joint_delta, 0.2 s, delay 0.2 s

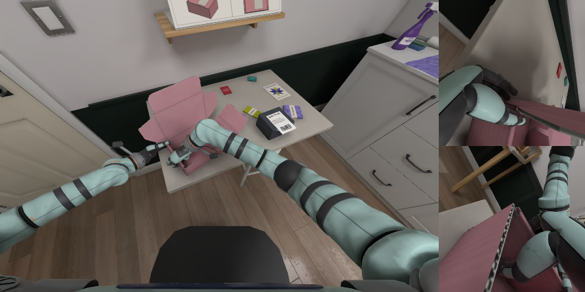R joints 59 6 -50 72 103 -76 -53, 412 168 788, 8 30 -95, -56 80 21, 15, tips 11 19 103, 17 45 105, 3 47 105. L joints 17 63 -38 108 64 -1 131, 494 212 828, 46 -87 19, -61 -15 78, 31, tips 8 -24 107, 17 -65 106, 2 -68 105. Torso joints 206. Base. Head 0 47. Camera 154 1 1315, 55 0 -84, 0 -100 0

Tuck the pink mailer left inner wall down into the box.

R507502502503505495508507t502502501i500509500m500507500 L502496487489492511491486t486474489i500500500m500500500 T499 B500500500 E501500
